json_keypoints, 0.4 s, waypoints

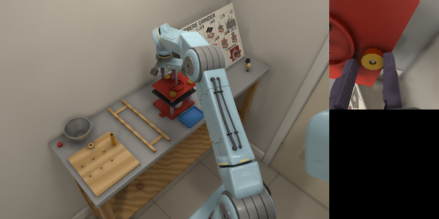R 663 -278 952, 0 0 -100, 84 55 0, 35. Base. Camera 19 331 1705, 49 -46 -74, -69 -73 0
{"arm": {"points": [662.8, -278.0, 1072.1, 640.5, -292.8, 951.9, 686.1, -262.8, 952.2]}, "base": [0.0, 0.0, 0.000]}

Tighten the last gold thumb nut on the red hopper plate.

{"arm": {"points": [656.5, -270.7, 1073.3, 649.2, -296.5, 953.2, 664.0, -244.0, 953.4]}, "base": [-0.1, 0.0, 0.000]}
